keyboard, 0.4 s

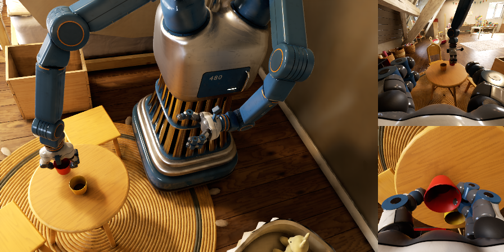R -307 1018 558, 1 100 0, 94 -1 34, 45, tips 0 -34 115, 15 34 117, -16 34 117. L 124 823 616, -94 -3 -34, -34 0 94, 84, tips 0 54 116, 15 -53 118, -15 -52 118. Camera 1417, 12 79 60, 99 -15 0

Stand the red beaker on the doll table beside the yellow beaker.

R> a1 f21 x15
